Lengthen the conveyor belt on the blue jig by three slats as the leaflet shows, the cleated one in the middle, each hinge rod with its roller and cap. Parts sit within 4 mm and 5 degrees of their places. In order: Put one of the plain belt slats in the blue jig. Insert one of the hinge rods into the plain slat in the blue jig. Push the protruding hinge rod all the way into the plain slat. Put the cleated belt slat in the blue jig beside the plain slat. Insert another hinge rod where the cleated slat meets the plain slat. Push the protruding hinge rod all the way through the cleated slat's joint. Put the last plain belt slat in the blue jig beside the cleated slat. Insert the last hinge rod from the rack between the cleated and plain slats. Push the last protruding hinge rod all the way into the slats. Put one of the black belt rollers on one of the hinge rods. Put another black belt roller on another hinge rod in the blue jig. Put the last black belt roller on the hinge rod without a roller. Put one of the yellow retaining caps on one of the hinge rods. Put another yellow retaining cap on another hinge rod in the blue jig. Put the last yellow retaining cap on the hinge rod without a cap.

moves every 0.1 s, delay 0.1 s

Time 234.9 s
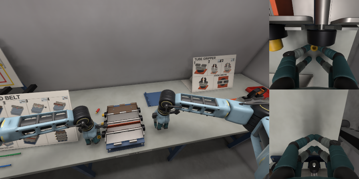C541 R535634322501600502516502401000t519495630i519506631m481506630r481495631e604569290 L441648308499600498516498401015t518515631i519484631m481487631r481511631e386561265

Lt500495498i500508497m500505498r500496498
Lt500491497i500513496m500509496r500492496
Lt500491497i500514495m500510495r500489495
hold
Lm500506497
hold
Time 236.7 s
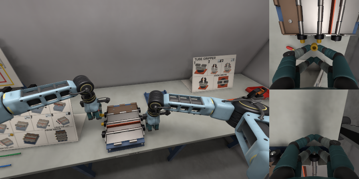C541 R522633320501600502516502401000t519495630i519506631m481506630r481495631e595572297 L446620333499600496517497401012t518514631i519486631m481493628r481506629e400552278

L513507553
L507512534
L503514517
L499512506
hold
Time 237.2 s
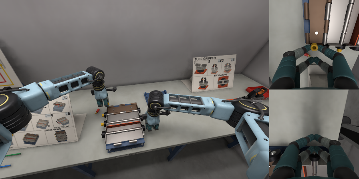C541 R522633319501600502516502401000t519495630i519506631m481506630r481495631e595572296 L449623350499600496517496402012t518514631i519486631m481493628r481506629e413555285

L498504499
hold
hold
hold
R498500498 L499503497501501500500
R496501498 L498506496
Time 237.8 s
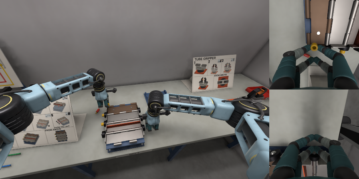C541 R522633319501600502516502401000t519495630i519506631m481506630r481495631e595572297 L449625350499600497517498402012t518514631i519486631m481493628r481506629e412556285

R495501498 L498508496
R496501498 L499507497
L501506498
R499500499 L502505498
R499500499 L503506498
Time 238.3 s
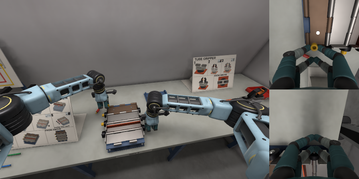C541 R521634319501600502517502401000t519495630i519506631m481506630r481495631e594572297 L449627350499600498516498401012t518514630i519486631m481493628r481506629e412556285

L503508499
L502510499
L501511499
L500512499
L500512500
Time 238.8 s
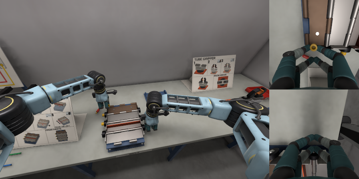C541 R521634320501600503516502401000t519495630i519506631m481506630r481495631e593573298 L449628350499600498516498401012t517512629i519484631m481493628r481506629e412557286

L500512500
L501511500
L505501501
L507491500
L495485496
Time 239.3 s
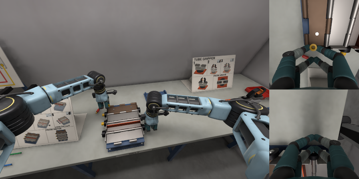C541 R521634320501600502516502401000t519495630i519506631m481506630r481495631e593573298 L450628351500600498516498401012t518513630i519484631m481493628r481506629e413557287

L476479488
L459484476t500491497i500513495
L453492467
L466500455
L484504446
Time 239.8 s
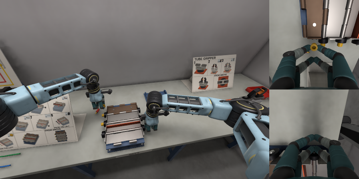C541 R521633319501600502516502401000t519495630i519506631m481506630r481495631e594572297 L440623344499600499516499401012t518513630i519485631m481493628r481506629e399554278

L499505439
L506506436
L509506433e475497473
L509509434
L510516441
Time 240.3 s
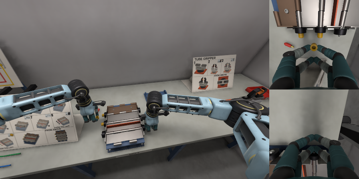C541 R521634319501600502517502401000t519495630i519506631m481506630r481495631e594573297 L439625321498600499516500401012t518513630i519485631m481493628r481506629e387553266

L509524451i501513496
L507527467i501512496
L504524482i501513495
L502518492i501513495
L500511497t500493497i501511496m500504498r500495498
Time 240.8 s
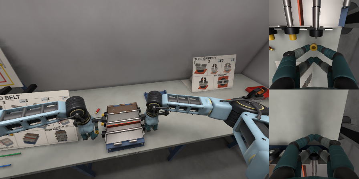C541 R521633319501600502516502401000t519495630i519506631m481506630r481495631e594572298 L442633307498600498517499401012t518512630i519485631m481493628r481506629e384556263

L500506499t500496498i502507497m500501500r500499499
Lt500497499i502506498m500499501r500501500
Li502506498
L500500499i502506498
Li502506498r500499500
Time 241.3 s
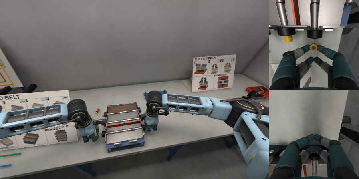C541 R521633319501600502517502401000t519495630i519506631m481506630r481495631e594572297 L442636306499600498516498401013t518513630i519484631m481492629r481507629e385556263

Li502506498
L499499500i502506498
L492497505499497501500i502506498
L484496514498494501500i502506499
L481496530495490502500i502506498
L481497545494485503500i502506498
L482498555491479505500i502507498
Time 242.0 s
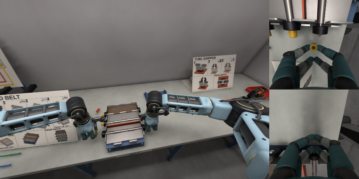C541 R521633319501600502516502401000t519495630i519506631m481506630r481495631e594572298 L438635312498600495523495403013t518513630i519484632m481492630r481507629e386556266

L482498559490473507500t500495498i502508497m500502499r500498499
L479499557487464512500t500494498i502509497m500503499r500497499
L477501548484455516500t500493497i502510496m500505498r500495498
L480504525483449521500i502512496m500505497r500495497
L485507500484449524500t500492497i502513495m500506497r500494497
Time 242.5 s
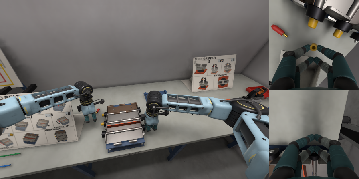C541 R521633319501600502517502401000t519495630i519506631m481506630r481495631e594572297 L430634331492596475562485423012t518512630i519484632m481493629r481506629e404559281

L491512475487456523500i502514495m500507497r500493497e520508511
L495516463491466520500i503514495
L498518467494479514500i503514495r500494497
L499517479497489508500i503513495
L499513490i503513495
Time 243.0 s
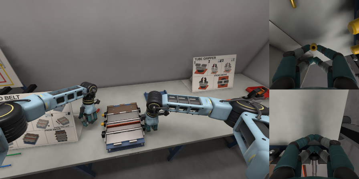C541 R521633319501600502516502401000t519495630i519506631m481506630r481495631e594572297 L427639322485588455593497464012t518512630i519484631m481493629r481505629e407562283

L500508496t500495498i503509497m500502499r500498499
L500504498t500497499i502506498m500499500r500501500
Li502506498
Li502506498
Li502506498
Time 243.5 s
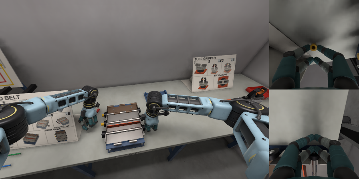C541 R521634319501600502516502401000t519495630i519506631m481506630r481495631e593572297 L427642321485587454594499466013t518513630i519484632m481492629r481507629e408563283

Li502507498
Li502507498
Li502507498
L499502500i502507498
L499505501i502507498
L499506502500500499500i502507498
L500506503i502507498
L501504503i502507498
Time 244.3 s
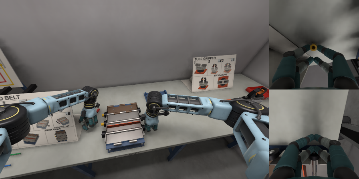C541 R521634319501600502516502401000t519495630i519506631m481506630r481495631e594572297 L427644322485587453594498466013t518513630i519484632m481492629r481507629e409564283

L502503504i502507498
L502501504i502507498
L502501505t500496498i502508497m500502499r500498499
L502501505t500496499i502507498m500501500r500499500
L502501506t500495498i502508497m500503499r500498499
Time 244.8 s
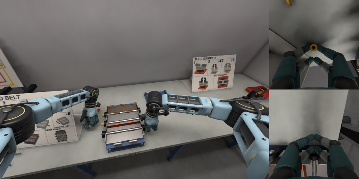C541 R521634319501600502516502401000t519495630i519506631m481506630r481495631e593573297 L428644324486587454594498466012t518513630i519484632m481492629r481506629e411565284

L502501506t500494498i503509497m500504499r500496499
L502500505t500498499i502505498m500501500r500499500
L502499503i502504498
L501499502i502504499
Li502504499
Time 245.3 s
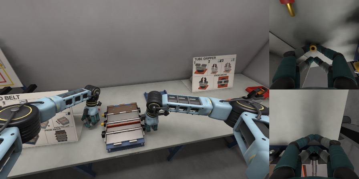C541 R521633319501600502517502401000t519495630i519506631m481506630r481495631e593572297 L429644326486587454594498466010t518512630i519486631m481492629r481506629e414566285

Li502504499
Li502504499
Li502504499
Lt500497500i502505499
Li502505499
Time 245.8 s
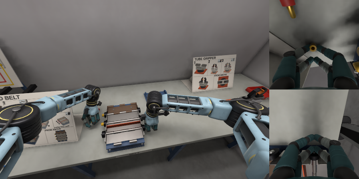C541 R521633319501600502517502401000t519495630i519506631m481506630r481495631e593572297 L429644326485587454594498466010t518512630i519486631m481492629r481506629e415566285

L500500499501500500500i502505499
L499500497506500499500t500496499i502506498
L499500496511500497500i502506498
L499500495517500494500i502506498
L498500494521500492500i502506497m500502499r500498499
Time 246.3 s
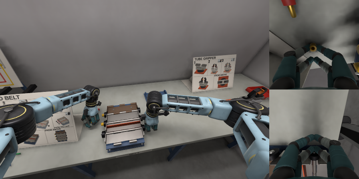C541 R521634319501600502517502401000t519495630i519506631m481506630r481495631e593572297 L429645326487591462594499466010t518511630i519486632m481492629r481506629e408564283

L498501494523500491500t500495498i502508497m500503499r500496499
L499502494524500490500t500494497i503509496m500505498r500495498
L499503495522500491500t500493497i503510497m500506498r500494498
L500504496518500492500t500495498i503509497m500504498r500496498
L500504497513500494500t500496499i503508498m500503499r500498499
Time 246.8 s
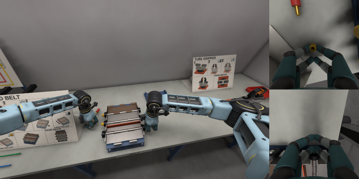C541 R521633319501600502516502401000t519495630i519506631m481506630r481495631e594572297 L429647326498599490594499465009t518511630i519486632m481493629r481505629e393561272

L500503498508500496500t500497499i502506498
Lt500499499i501502499m500501499r500499499
L500501498502499499500t500501500i500499500m500499500r500501500
Lt500502500i500498500m500498500r500502500
Lt500501500m500499500r500501500
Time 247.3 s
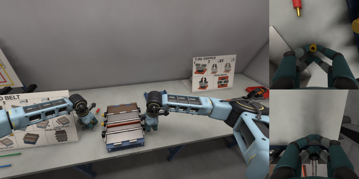C541 R521634319501600502516502401000t519495630i519506631m481506630r481495631e593572297 L429648326501600497594498466012t518513630i519485631m481491629r481507629e390561269

Lt500502500i500497500m500497500r500502500
Lt500505500i500494500m500493501r500508501
Lt500506500i500493500m500492501r500509501
Lt500503500m500493501r500508501
Lt500501501i500495500r500505501
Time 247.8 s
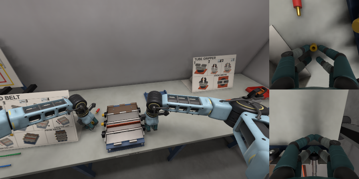C541 R521634319501600502516502401000t519495630i519506631m481506630r481495631e593572297 L429648326501600497594498466023t518519630i519480631m481484630r481515630e390561269

Li500497500r500503501
Lr500502501
Lt501501500i500502500
Li500503500m500499500r500501500
Li500503500
Lr500501500
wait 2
Lt500496500i500504500m500504500r500496500
L500499499
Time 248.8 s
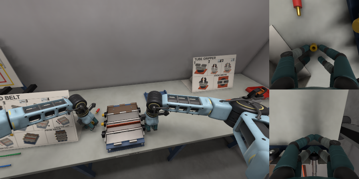C541 R521634319501600502516502401000t519495630i519506631m481506630r481495631e594572297 L429648326501600497594498466021t519518631i519481631m481482631r481518631e390561269

Lt500496500i500504500r500495500
Lt500496500i500504500m500504500r500495500
Lt500496500i500505500m500504500r500496500
Lt500501500i500499500r500496500
Li500499500m500504501
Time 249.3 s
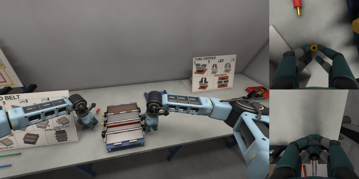C541 R521634319501600502516502401000t519495630i519506631m481506630r481495631e594572297 L429648326501600497594498466016t519516631i519484631m481488631r481510631e390561269

Lt500496499i500505498m500502499r500497499
Lt500492498i500511496m500506497r500493497
Lt500491497i500514495m500509495r500491495
Lm500507497
hold
Lr500495498
L503495497500504500500
L507488494500510500500
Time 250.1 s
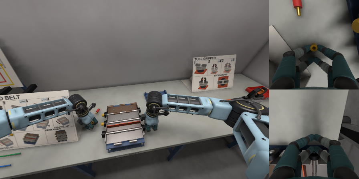C541 R521634319501600502516502401000t519495630i519506631m481506630r481495631e594572297 L429648326501600497594498466012t519513631i519485631m481493629r481506628e390561269

L513483485500522500500
L516484474500538500500
L518486463500551500500e490489489
L519489457500559500500
L521489456500559500500
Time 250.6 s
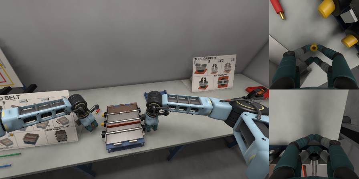C541 R521634319501600502516502401000t519495630i519506631m481506630r481495631e594572297 L433643318500600498573499432012t519513631i519485631m481493629r481506629e386558265

L524490459499557500500
L524491468499546500500
L521494480499530500500
L515497491
L510499497
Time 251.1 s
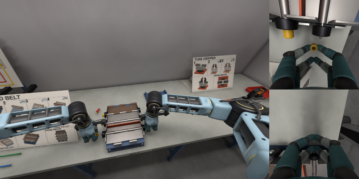C541 R521634319501600502516502401000t519495630i519506631m481506630r481495631e593573298 L441640307498600498519499402012t519513631i519485631m481493629r481506629e385556264

L506500499
hold
hold
hold
hold
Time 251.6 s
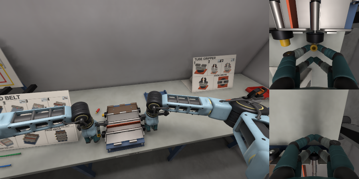C541 R521634319501600502516502401000t519495630i519506631m481506630r481495631e593573297 L443640307498600498516498401012t519513631i519485631m481493629r481506629e386556265

L501499498
L504499498
L506499497499500499500
L506499498
L505498498
L503497499500500500500
L502495499
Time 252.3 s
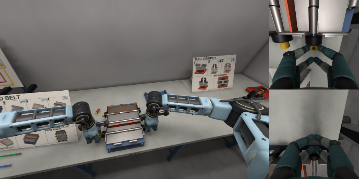C541 R521634319501600502516502401000t519495630i519506631m481506630r481495631e593573297 L445639306499600497517497401012t519513631i519485631m481493629r481506629e387556266

L500495499
L499495498
L498495498
L498494498
L499494498
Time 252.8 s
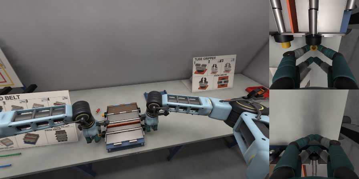C541 R521634319501600502517502401000t519495630i519506631m481506630r481495631e594573297 L445638306499600497517497401012t519513631i519485631m481493629r481506629e387556266

L499494498
hold
hold
L500498499
hold
